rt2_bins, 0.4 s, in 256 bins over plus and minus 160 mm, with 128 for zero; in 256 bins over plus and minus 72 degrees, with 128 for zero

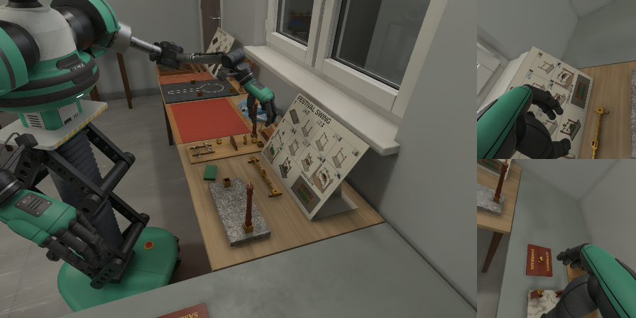R 291 -403 258, 0 0 -100, 100 0 0, 96, tips 15 -12 123, 21 106 124, 4 106 125, -13 107 122, -28 104 102. L 595 175 250, 7 -2 -100, -93 37 -8, 38, tips 15 -21 124, 24 -73 125, 7 -73 125, -10 -40 66, -21 -39 60. Base. Camera 643 -688 697, -12 81 -58, 99 15 1

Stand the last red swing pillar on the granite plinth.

0 128 128 128 128 128 128 0 128 128 128 128 128 128 128 128 128 128 128 128 128 128 128 115 209 131 131 128 126 154 128 128 128 128 128 128 128 128 128 128 128 128 128 128 128 128 128 128
